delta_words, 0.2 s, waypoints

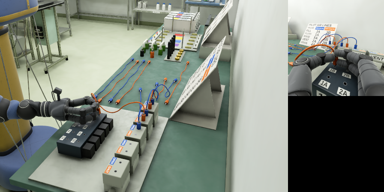R -163 526 832, 100 -2 5, 4 -4 -100, 0, tips 0 -14 159, 15 4 162, -15 13 161. Camera 622, 1 49 87, 100 -2 0

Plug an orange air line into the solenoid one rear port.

R right 7 down 6 tipaway 0 close 1t500518488i500485489m500483490
